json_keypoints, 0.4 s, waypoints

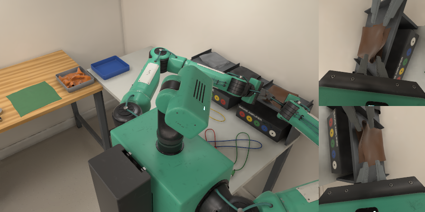R 766 0 1084, 76 43 -48, 51 6 86, 19. L 752 103 1086, 85 -24 -48, -51 -9 -86, 20. Base. Camera -304 -398 1891, 48 60 -64, 78 -63 0
{"right": {"points": [674.7, -52.3, 1142.0, 756.4, -1.6, 1067.6, 776.2, 0.6, 1101.2]}, "left": {"points": [650.2, 131.4, 1143.1, 741.7, 101.2, 1068.8, 762.0, 104.8, 1103.1]}, "base": [0.0, 0.0, 0.000]}

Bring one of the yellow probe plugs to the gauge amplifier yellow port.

{"right": {"points": [642.1, -53.8, 1156.6, 722.4, -4.1, 1078.9, 746.2, -1.7, 1119.2]}, "left": {"points": [619.3, 127.7, 1158.0, 709.2, 97.7, 1080.5, 733.3, 101.9, 1121.8]}, "base": [0.2, -0.5, 0.000]}
